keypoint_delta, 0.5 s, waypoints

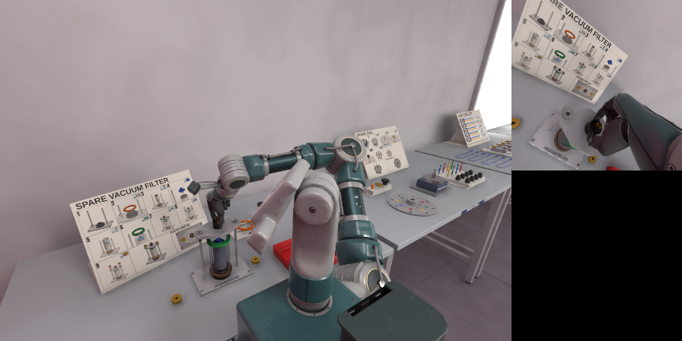R -126 443 696, 0 100 -1, -51 1 86, 12, tips 15 29 124, 16 68 125, 6 44 66, -10 40 58, -21 40 53. Base. Camera 657, -1 37 93, 100 2 0

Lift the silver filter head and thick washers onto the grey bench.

R503506423493501511506500490t501519494i502481494m500501496r499502498l500501498 B500500500
